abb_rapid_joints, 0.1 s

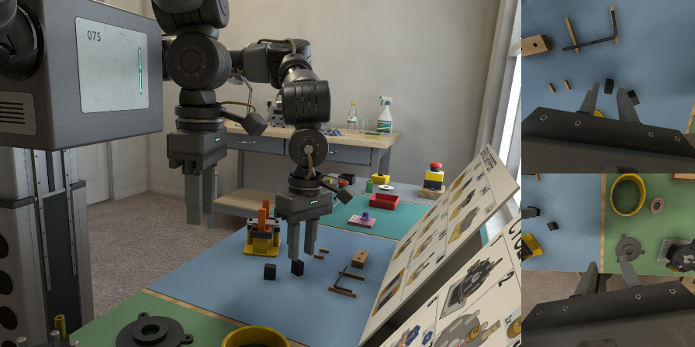R joints 119 27 -122 129 -60 9 1, 420 -198 180, 0 0 -100, 11 -99 0, 40. L joints 91 -4 -112 74 -69 6 -46, 537 5 50, 0 0 -100, -57 -82 0, 32. Torso joints 737. Base. Camera 654 -676 361, -28 93 -23, 95 30 4
T_ROB_R: MoveAbsJ [118.9,26.5,-122.3,129.0,-59.9,8.8,1.4], vmax, fine, tool0;
T_ROB_R: g_MoveTo 39.6;
T_ROB_L: MoveAbsJ [90.7,-3.6,-111.5,74.1,-69.5,6.3,-46.1], vmax, fine, tool0;
T_ROB_L: g_MoveTo 32.5;
Set_torso [737.0];
Set_base [0.0,0.0,0.0];

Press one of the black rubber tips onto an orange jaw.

T_ROB_R: g_MoveTo 40.1;
T_ROB_L: MoveAbsJ [90.5,-3.7,-112.7,74.4,-68.3,6.4,-45.5], vmax, fine, tool0;
T_ROB_L: g_MoveTo 33.1;
Set_base [0.1,0.0,0.0];
